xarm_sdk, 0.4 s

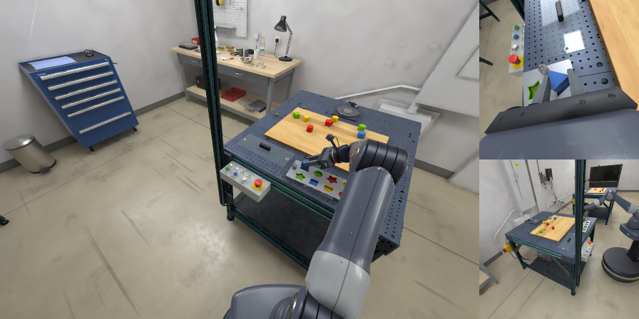R 678 -179 70, 43 62 -66, 82 -57 0, 34. Base. Head 0 43. Camera 25 153 691, 73 0 -68, 0 -100 0
arm.set_servo_cartesian([677.5, -178.8, 69.8, -179.6, -48.9, 55.1])
arm.set_gripper_position(264)
base.move(0.0, 0.0, 0.0)
head.move(0.1, 42.9)

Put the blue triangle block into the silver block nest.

arm.set_servo_cartesian([677.5, -181.3, 60.1, -179.6, -48.9, 55.1])
arm.set_gripper_position(2)
